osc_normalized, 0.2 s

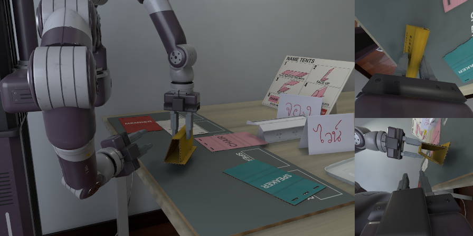R 208 -197 118, 74 67 8, 29 -22 -93, 30. L 336 -148 107, 0 0 -100, 81 -59 0, 31. Base. Camera 29 -977 400, 32 91 -27, 94 -33 0

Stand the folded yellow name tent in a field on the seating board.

[-0.037, 0.027, 0.011, -0.143, -0.171, -0.004, 0.36, 0.138, 0.187, 0.016, -0.003, -0.003, 0.103, 0.38, 0.000, 0.000, 0.000]
